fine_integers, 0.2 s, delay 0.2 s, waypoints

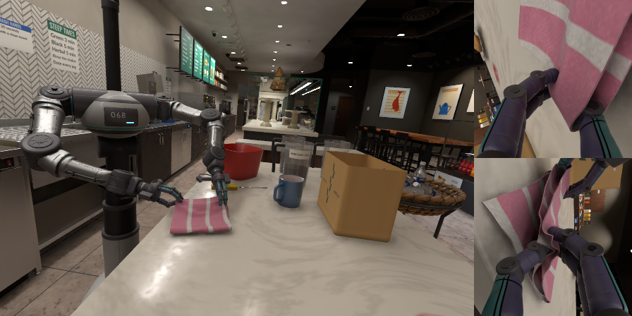R 458 76 908, 63 74 -22, 17 14 98, 0, tips 0 -5 97, 8 1 97, -8 1 98. L 525 182 904, 76 -26 -59, -56 19 -81, 0, tips 0 2 98, 8 0 97, -8 -1 97. Camera 1007 -164 1176, -76 61 -22, 61 79 8
45754,7600,90772,7866,20284,16491,0,0,-488,9669,760,108,9708,-760,119,9838,52508,18220,90380,-13987,19650,-9947,0,0,213,9755,760,-47,9713,-760,-103,9676

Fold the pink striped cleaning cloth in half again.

45769,7589,90848,7614,20173,16523,0,0,1345,8552,760,-1297,8926,-760,-1525,8886,52520,18216,90390,-13987,19650,-9945,0,0,-1811,8425,760,1414,8878,-760,1206,8903
